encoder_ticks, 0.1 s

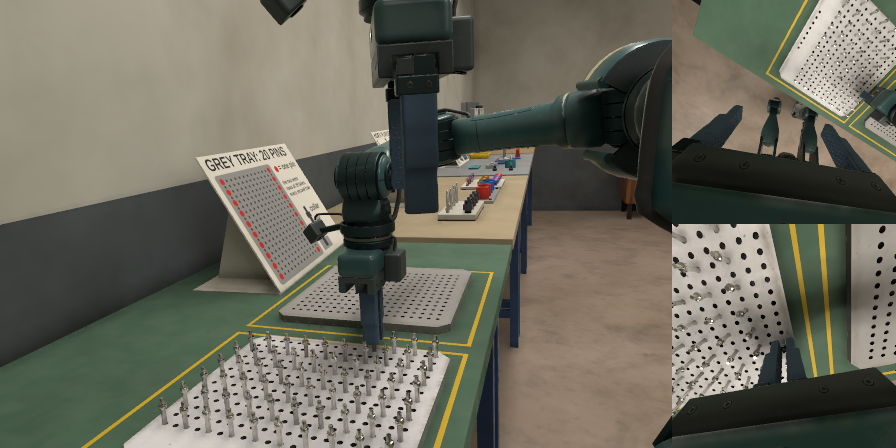R joints 84 40 -92 108 -97 86 -92, 428 -142 38, 0 -1 -100, -33 -94 0, 7. L joints 112 36 -84 105 -67 103 -108, 397 126 268, 0 0 -100, 0 -100 0, 110. Torso joints 376. Base. Camera 436 520 319, 5 -98 -19, -100 -4 -7
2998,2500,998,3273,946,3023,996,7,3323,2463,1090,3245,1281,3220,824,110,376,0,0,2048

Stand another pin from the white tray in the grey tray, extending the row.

3001,2499,1000,3273,950,3026,996,0,3323,2463,1090,3246,1281,3220,824,110,376,0,0,2048
